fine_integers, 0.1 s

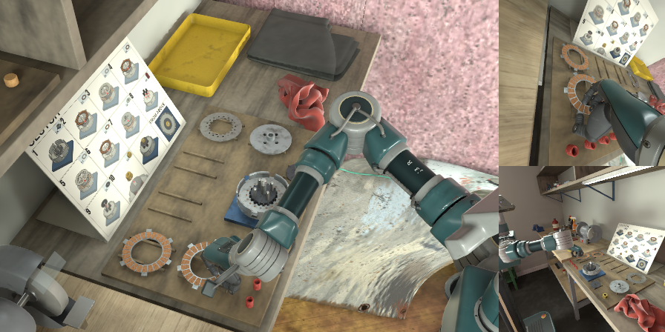R 527 -86 42, 0 0 -100, 87 -50 0, 11, tips 18 28 107, 18 64 108, 7 44 65, -10 41 58, -21 41 53. Base. Camera 246 503 1084, 24 -64 -73, -94 -35 0
52699,-8639,4219,27126,15764,-38,1078,1763,2836,10678,1814,6406,10800,652,4422,6509,-962,4075,5810,-2124,4059,5268,0,0,0

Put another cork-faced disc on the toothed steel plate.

52703,-8679,4441,27126,15756,-64,797,1693,2914,10484,1849,5995,10615,652,4473,6453,-972,4137,5769,-2078,4106,5232,6,8,-1
